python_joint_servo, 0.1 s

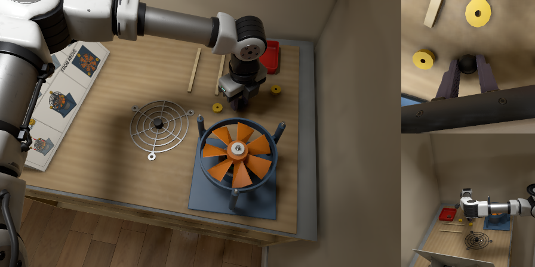R joints -9 93 108 97 89 72 -120, 654 -318 25, 0 0 -100, 55 -83 0, 26. Torso joints 670. Base. Camera 274 -255 605, 44 7 -90, 2 -100 -6
arm.servo_j([-0.159, 1.622, 1.878, 1.688, 1.555, 1.257, -2.102])
arm.gripper.move(0.026)
torso.move(0.670)
base.move(0.000, 0.000, 0.000)

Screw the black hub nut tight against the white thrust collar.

arm.servo_j([-0.176, 1.675, 1.828, 1.724, 1.505, 1.299, -2.109])
arm.gripper.move(0.000)
